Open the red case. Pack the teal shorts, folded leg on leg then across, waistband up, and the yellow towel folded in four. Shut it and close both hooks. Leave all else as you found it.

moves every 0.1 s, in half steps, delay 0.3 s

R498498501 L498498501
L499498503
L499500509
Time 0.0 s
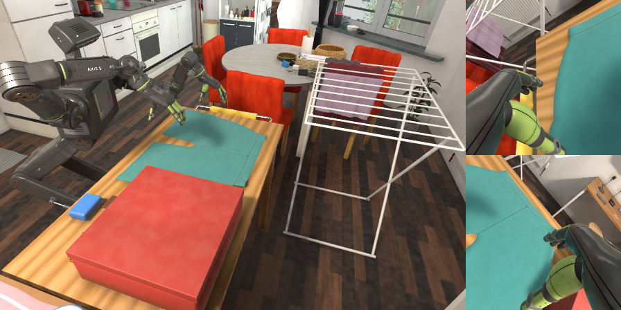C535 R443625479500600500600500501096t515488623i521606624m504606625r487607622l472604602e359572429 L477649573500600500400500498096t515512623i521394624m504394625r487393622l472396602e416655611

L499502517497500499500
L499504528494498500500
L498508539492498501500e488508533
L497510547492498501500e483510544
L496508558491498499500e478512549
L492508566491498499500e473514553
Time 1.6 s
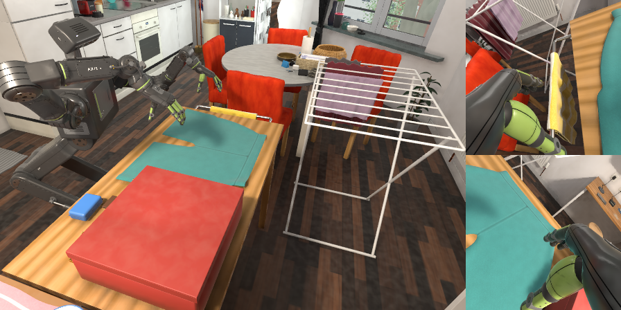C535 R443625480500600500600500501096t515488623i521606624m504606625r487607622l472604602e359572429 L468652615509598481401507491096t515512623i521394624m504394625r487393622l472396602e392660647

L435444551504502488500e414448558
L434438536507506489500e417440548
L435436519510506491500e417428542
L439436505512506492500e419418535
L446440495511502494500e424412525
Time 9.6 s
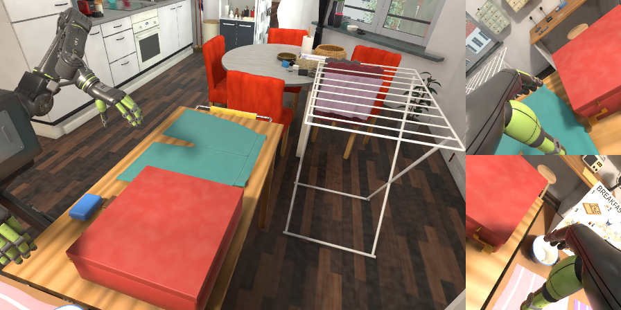C535 R386625342500600500596500471096t515488623i521606624m504606625r487607622l472604602e295557316 L412612447525597493407526527096t515512623i521394624m504394625r487393622l472396602e355555529

Re519466494 L498452501e500458500
R501498502e519466494 L500454500e500456500
Re521470493 L500454500e499456498
Re520472491 L498454501e497458499
Re518474492 L498456501e500458500
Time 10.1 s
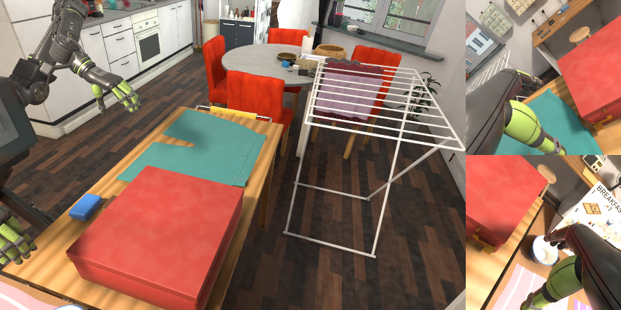C535 R386625342500600500596500471096t515488623i521606624m504606625r487607622l472604602e300547314 L412600447525597493407526527096t515512623i521394624m504394625r487393622l472396602e355544530

Re520476489 L498458501e500460500
R500496500e520478489 L498458501e500460500
Re520480489 L498460501e500460500
R498496501501500497500e520480489 L498462501e502460499
Re520482489 L498464501e504460499
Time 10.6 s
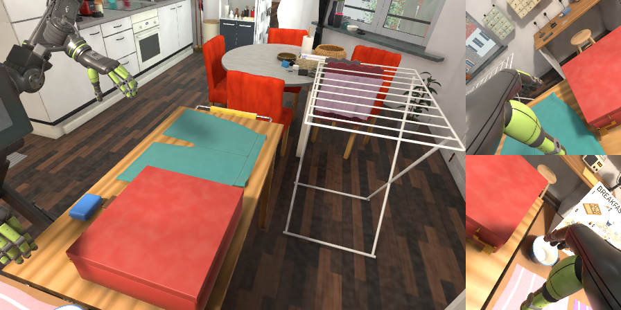C535 R386626342500600500596500472096t515488623i521606624m504606625r487607622l472604602e306540312 L412588447524597493407526527096t515512623i521394624m504394625r487393622l472396602e355532529

R498498501e522484489 L498468501e504460499
Re520488489 L498472501e504466499
Re515492493 L499474503e502474499
R498496501e511494494 L499476503e500480500
Re507494496 L496480501e498484501
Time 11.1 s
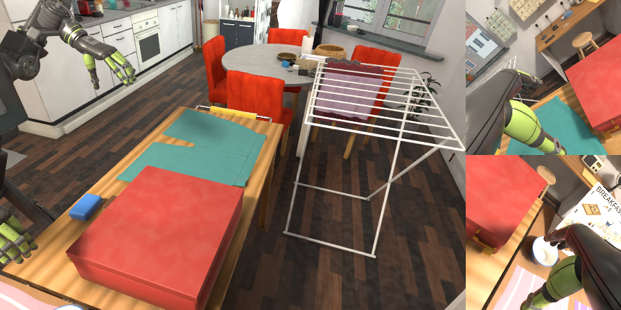C535 R386625342500600501596500472096t515488623i521606624m504606625r487607622l472604602e311534310 L412578447524597493407526527096t515512623i521394624m504394625r487393622l472396602e355521529

L496484501e500488500
R498496501 L496488501e500492500
L498490501e500494500
hold
hold
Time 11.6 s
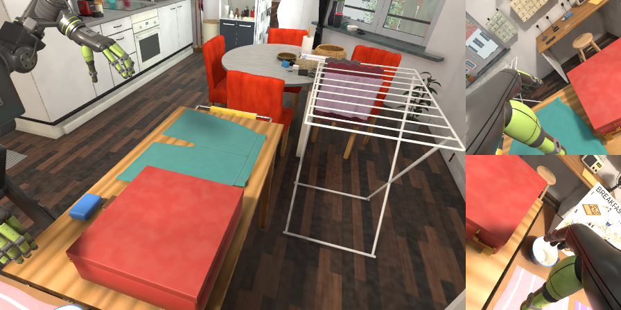C535 R386625342500600501596500472096t515488623i521606624m504606625r487607622l472604602e314533308 L412573447524597493407526527096t515512623i521394624m504394625r487393622l472396602e356516529

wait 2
R497496499500502500500
R495494491499504498500
R494490481497508499500
R491488473497510497500
R489486466499514496500e473498494
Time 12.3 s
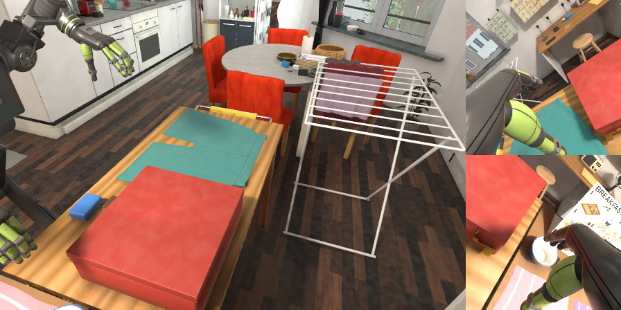C535 R386625341500600501596500471096t515488623i521606624m504606625r487607622l472604602e314532308 L412572447524597493407525527096t515512623i521394624m504394625r487393622l472396602e355515529

R487484460501518496500e467498494
R485482454500520494500e460500492
R479482450500522494500e455504492
R477480449500524494500e451506491
R472482448502526493500e447510492
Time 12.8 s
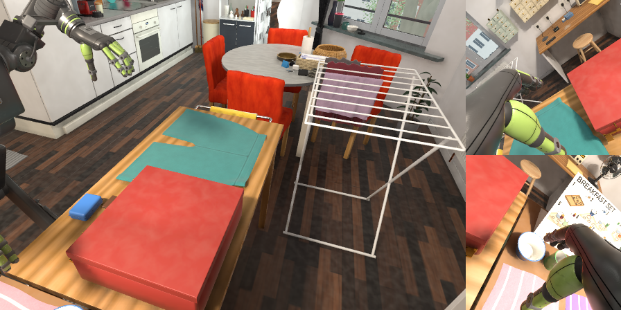C535 R384622332504600500591496459096t515488623i521606624m504606625r487607622l472604602e307532306 L412572447524597493407525527096t515512623i521394624m504394625r487393622l472396602e355515529

R469486449504528492500e444516491
R467488452506528492500e442524490
R467492458508528491500
R467498464510528492500
R468502475512528492500e451544491
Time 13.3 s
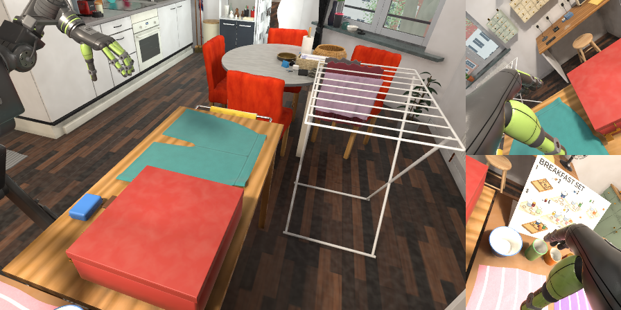C535 R378618319510600500580492440096t515488623i521606624m504606625r487607622l472604602e293535304 L412572447524597493407525527096t515512623i521394624m504394625r487393622l472396602e355516530

R474508483514526491500e455552490
R479512494516522492500e461560490
R485516505518520492500e467566490
R495520516518514492500e482572491
R507520527516508492500e490576489
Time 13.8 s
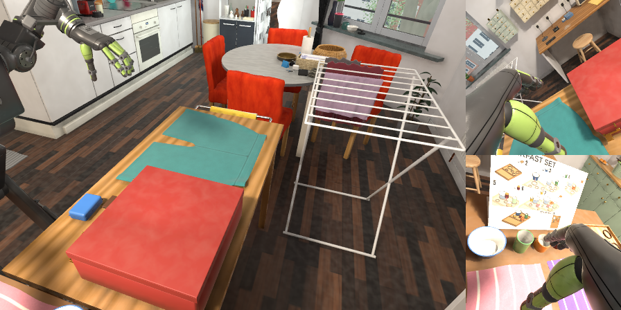C535 R370619310520598508560495420096t515488623i521606624m504606625r487607622l472604602e279546301 L412572447524597493407525527096t515512623i521394624m504394625r487393622l472396602e356516529

R518520541515500493500e507580489
R530518551512492492500
R539514561510486492500e535576493
R548506570508480491500e547572495
R555498579503476489500e560562497
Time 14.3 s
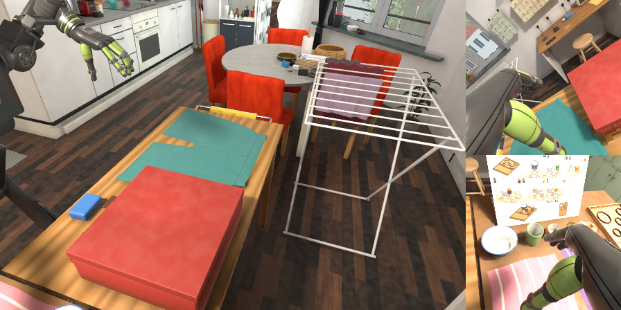C535 R372625318528594522553504416096t515488623i521606624m504606625r487607622l472604602e275566298 L412572447524597493407526527096t515512623i521394624m504394625r487393622l472396602e356515529

R553496586499472490500e567550499
R553486590496468489500e575538503
R551482593492468490500e583526504
R547476592490466489500e585514508
R543472591486466490500e585506510
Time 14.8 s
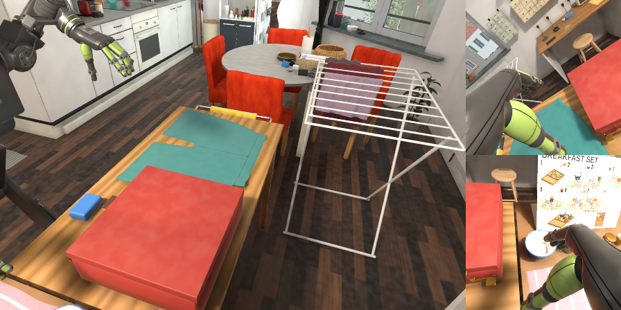C535 R384626336529590531568503427096t515488623i521606624m504606625r487607622l472604602e288584297 L412572447525597493407526527096t515512623i521394624m504394625r487393622l472396602e355515529

R535472587484468489500e585496514
R529472583482468489500e581484516
R524472579479468488500e575478517
R519472572477470489500e571468519
R514474563475474489500e566468521
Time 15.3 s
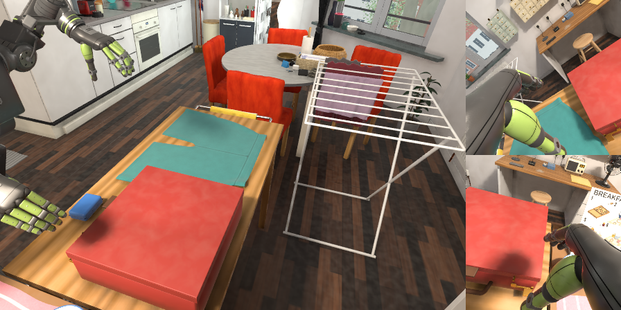C535 R397621360528591530587489452096t515488623i521606624m504606625r487607622l472604602e311587300 L412572447525597493407526527096t515512623i521394624m504394625r487393622l472396602e355515529

R511476553476476491500e557464521
R509480547478478490500e552460523
R507482542480482490500e544460519
R505484534480484492500e538464521
R502486527481486494500e532468519
